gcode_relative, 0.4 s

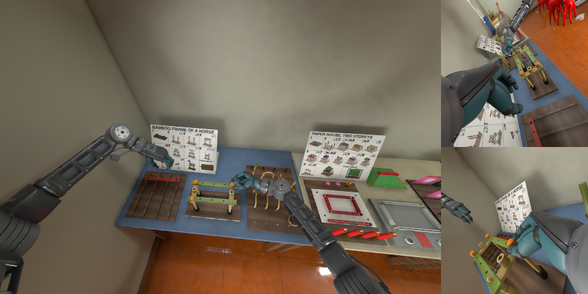R 570 -26 182, -34 88 -32, 93 36 1, 6, tips 16 32 124, 15 61 126, 6 44 69, -10 42 61. L 579 306 282, 0 1 -100, -10 100 1, 36, tips 15 -21 125, 24 -72 125, 6 -72 125, -10 -40 66. Base. Camera 237 7 856, 64 6 -76, 9 -100 0

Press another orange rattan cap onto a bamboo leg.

T1 G91 G1 X0.0 Y0.0 Z0.0 A0.0 B0.0 C0.0 S17.7
T1 M100 (thumb) 0.1 -9.1 0.2
T1 M100 (index) -0.1 9.7 0.4
T1 M100 (middle) 0.1 0.0 1.8
T1 M100 (ring) 0.0 -0.5 2.8
T2 G91 G1 X0.0 Y0.0 Z0.0 A0.0 B0.0 C0.0 S36.1
